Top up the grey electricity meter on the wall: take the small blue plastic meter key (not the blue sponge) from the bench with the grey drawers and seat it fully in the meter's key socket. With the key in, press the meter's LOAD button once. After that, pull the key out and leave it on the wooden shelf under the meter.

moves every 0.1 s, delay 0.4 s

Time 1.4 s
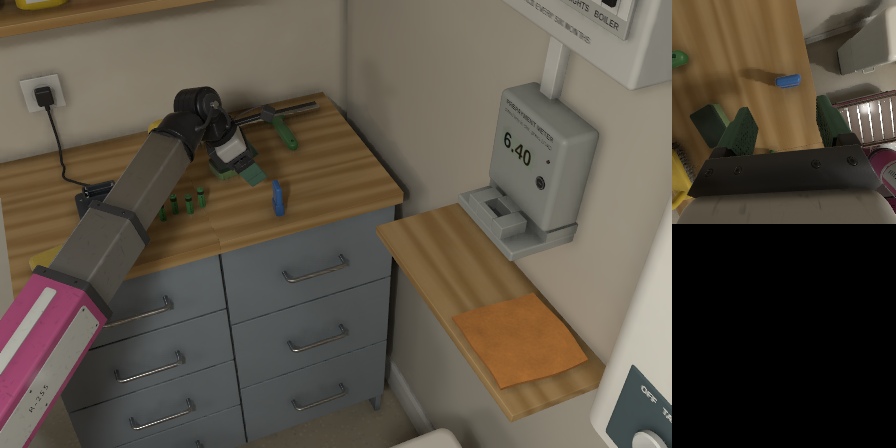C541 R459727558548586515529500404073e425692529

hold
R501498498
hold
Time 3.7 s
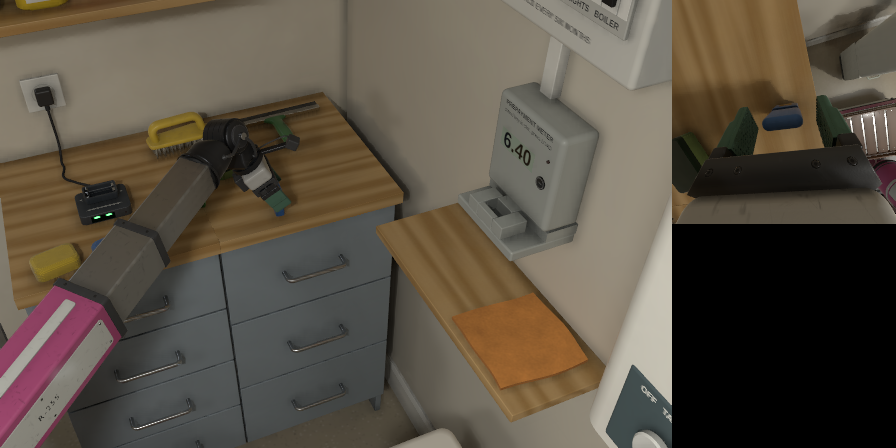C541 R469745560547587515531500405073e435707530

hold
hold
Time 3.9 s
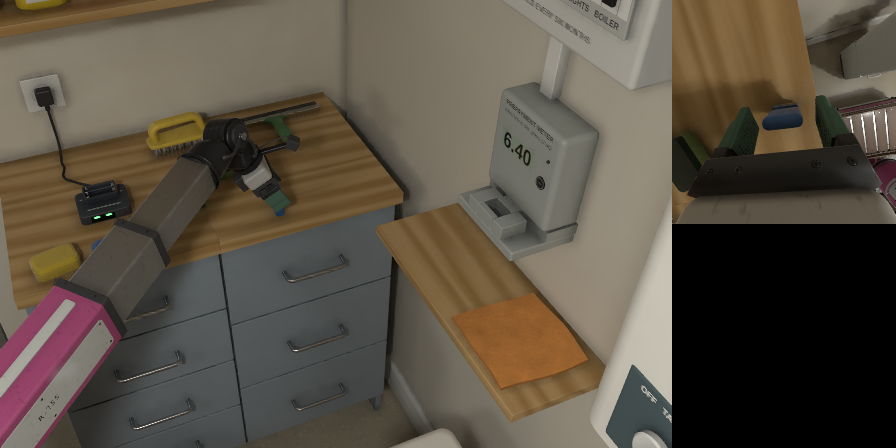C541 R469745560547587515531500405055e435707530

hold
hold
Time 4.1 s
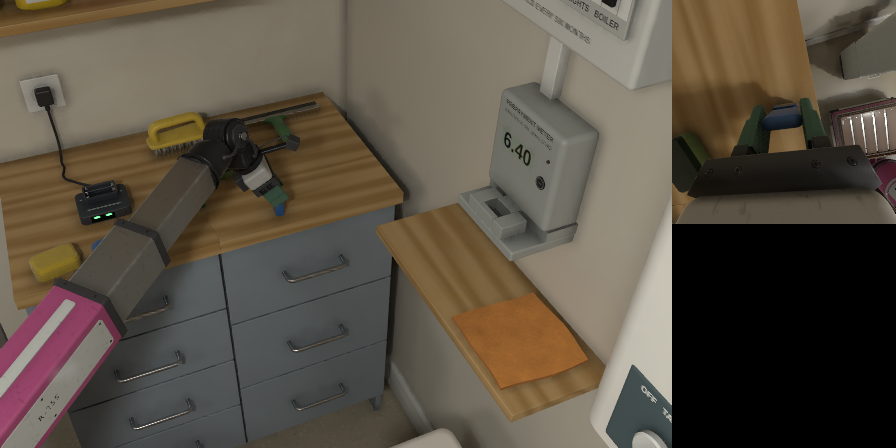C541 R470745559547587515531500405039e435707530

hold
R503481498
R506463495
R512450490
R518448486
R525449480500499500500
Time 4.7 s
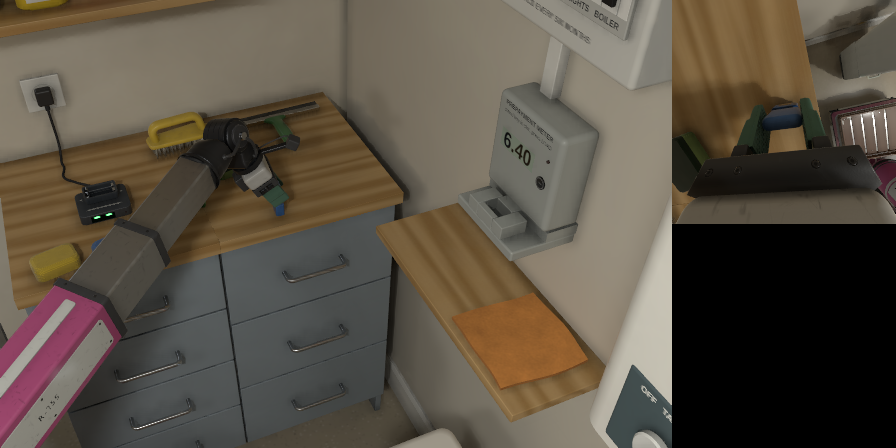C541 R470745559547587515531500405039e435707530

R530454476
R536461471500499499500
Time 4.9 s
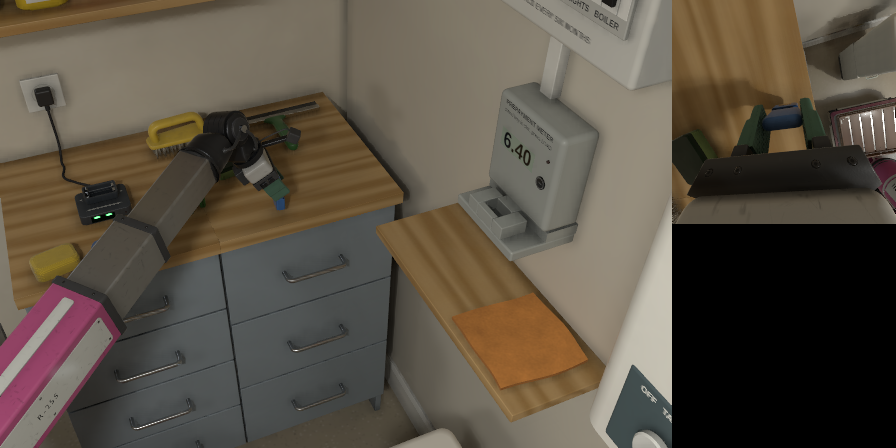C541 R470738559547587515531500405039e436701530

R539466469500499499500
R540468467500499500500
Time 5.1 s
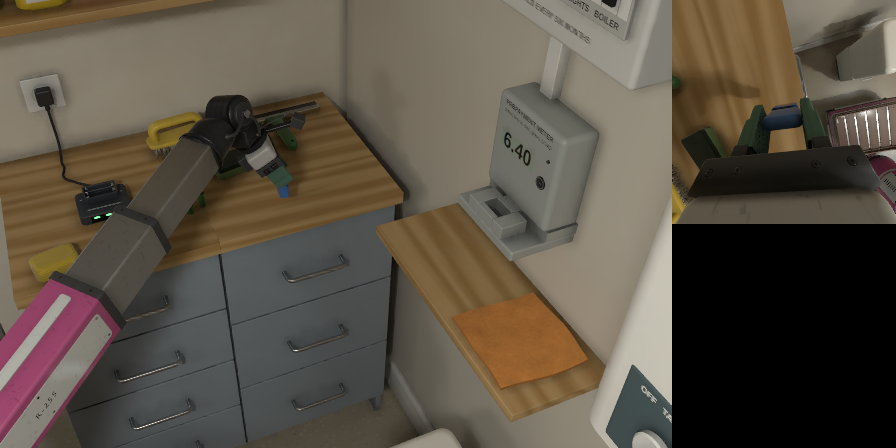C541 R474728556547587515531500405039e439692527

R540469467500499500500
R541469467500499500500
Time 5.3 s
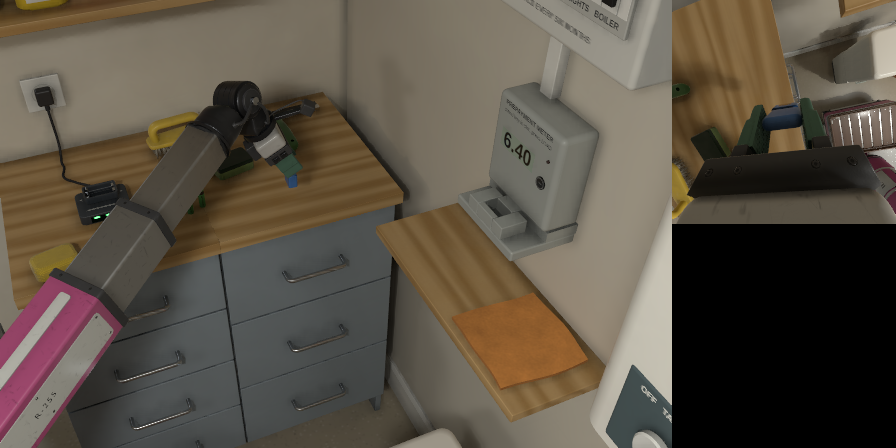C541 R479718551547587516532500405039e444684523

R541470467500499500500
R541469467500499499500
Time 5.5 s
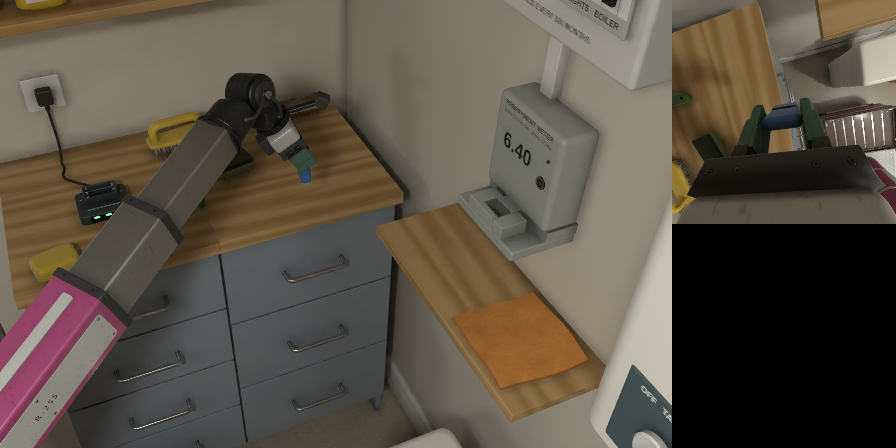C541 R487711545547587516532500405039e451678518

R540470468500498499500
R540470468
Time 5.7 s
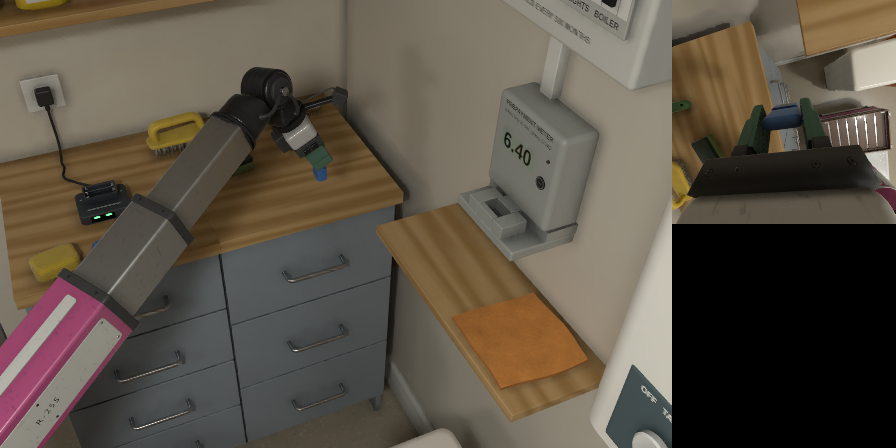C541 R495705538547587517533500406039e458672512

R540469467500499500500
R541469467
